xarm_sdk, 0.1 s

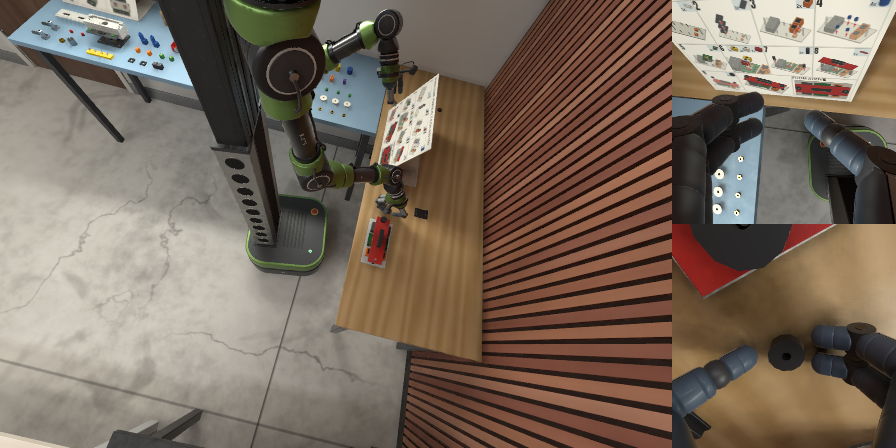R 476 -99 0, 0 0 -100, -85 52 0, 38, tips 0 -28 129, 12 27 131, -12 27 131. L 403 187 352, 43 16 -89, -14 -96 -24, 32, tips 0 25 146, 12 -24 147, -12 -24 147. Base. Camera 168 -653 1069, 7 40 -91, 99 7 11
right.set_servo_cartesian([476.2, -98.9, 0.2, -179.8, 0.1, -121.3])
right.set_gripper_position(253)
right.move_thumb(0.0, -27.7, 128.8)
right.move_index(11.5, 26.9, 130.7)
right.move_middle(-11.5, 27.0, 130.6)
left.set_servo_cartesian([403.4, 187.4, 352.0, -164.7, -22.9, -14.6])
left.set_gripper_position(218)
left.move_thumb(0.0, 25.2, 145.5)
left.move_index(11.5, -24.1, 146.8)
left.move_middle(-11.5, -24.4, 146.8)
base.move(0.0, 0.0, 0.0)

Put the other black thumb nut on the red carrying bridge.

right.set_servo_cartesian([475.9, -98.7, -1.1, -180.0, 0.1, -121.3])
right.set_gripper_position(223)
right.move_thumb(0.0, -24.7, 129.8)
right.move_index(11.5, 22.9, 130.7)
right.move_middle(-11.5, 23.0, 130.6)
left.set_servo_cartesian([403.9, 187.5, 351.8, -164.7, -22.9, -14.6])
left.set_gripper_position(216)
left.move_thumb(0.0, 25.4, 145.6)
left.move_index(11.5, -24.8, 146.1)
left.move_middle(-11.5, -24.8, 146.0)
base.move(-0.1, 0.1, 0.0)
